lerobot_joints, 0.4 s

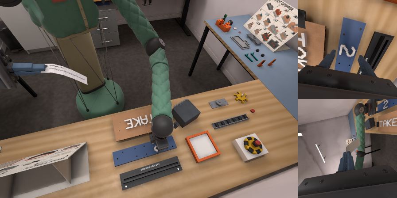R joints 65 79 -61 125 -38 31 35, 664 -261 486, 34 92 -21, -7 -19 -98, 0. L joints 59 8 -56 59 49 -95 108, 958 -7 59, 0 0 -100, 94 -35 0, 70. Torso joints 769. Camera 1112 -220 823, -43 37 -83, 61 79 4
{"right_j1.pos": 65.3, "right_j2.pos": 79.0, "right_j3.pos": -60.7, "right_j4.pos": 124.6, "right_j5.pos": -37.7, "right_j6.pos": 31.0, "right_j7.pos": 34.7, "right_grip.pos": 0, "left_j1.pos": 58.6, "left_j2.pos": 8.2, "left_j3.pos": -55.8, "left_j4.pos": 58.7, "left_j5.pos": 48.6, "left_j6.pos": -94.6, "left_j7.pos": 108.3, "left_grip.pos": 64, "t1.pos": 768.8}

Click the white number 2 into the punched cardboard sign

{"right_j1.pos": 65.3, "right_j2.pos": 79.0, "right_j3.pos": -60.7, "right_j4.pos": 124.6, "right_j5.pos": -37.7, "right_j6.pos": 31.0, "right_j7.pos": 34.7, "right_grip.pos": 0, "left_j1.pos": 57.9, "left_j2.pos": 7.8, "left_j3.pos": -56.0, "left_j4.pos": 57.4, "left_j5.pos": 48.0, "left_j6.pos": -93.2, "left_j7.pos": 107.8, "left_grip.pos": 64, "t1.pos": 768.8}
